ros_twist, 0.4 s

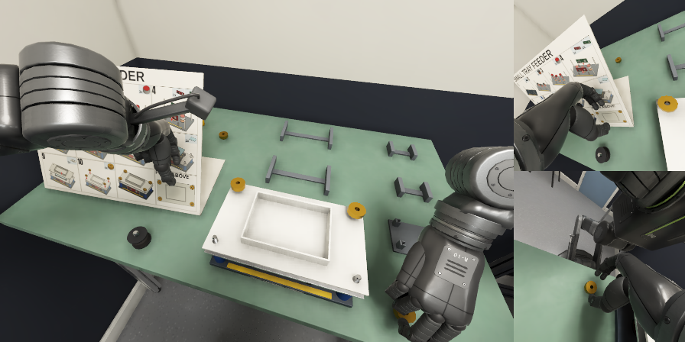R 256 -238 42, 0 0 -100, -86 50 0, 40, tips 15 20 124, 24 74 125, 6 74 126, -10 41 65, -21 39 59. L 454 166 141, 2 -2 -100, -97 -25 -2, 35, tips 15 -21 124, 24 -71 125, 6 -71 125, -10 -41 66, -22 -40 59. Base. Head 1 35. Camera 177 1 424, 70 1 -72, 1 -100 0

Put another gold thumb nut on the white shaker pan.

right_twist: {linear: {x: -0.001, y: -0.002, z: -0.044}, angular: {x: 0.00, y: 0.00, z: 0.00}}
right_gripper: {position: 0.030}
right_thumb: {thumb_x: -0.001, thumb_y: 0.012, thumb_z: 0.000}
right_index: {index_x: 0.000, index_y: -0.009, index_z: 0.000}
right_middle: {middle_x: 0.000, middle_y: -0.011, middle_z: 0.000}
right_ring: {ring_x: 0.000, ring_y: 0.000, ring_z: 0.000}
right_little: {little_x: 0.000, little_y: 0.000, little_z: 0.000}
left_twist: {linear: {x: 0.000, y: 0.000, z: 0.000}, angular: {x: 0.00, y: 0.00, z: 0.00}}
left_gripper: {position: 0.035}
left_thumb: {thumb_x: 0.000, thumb_y: 0.000, thumb_z: 0.000}
left_index: {index_x: 0.000, index_y: 0.000, index_z: 0.000}
left_middle: {middle_x: 0.000, middle_y: 0.000, middle_z: 0.000}
left_ring: {ring_x: 0.000, ring_y: 0.000, ring_z: 0.000}
left_little: {little_x: 0.000, little_y: 0.000, little_z: 0.000}
cmd_vel: {linear: {x: 0.000, y: 0.000}, angular: {z: 0.000}}
head: {pan: 0.00, tilt: 0.00}
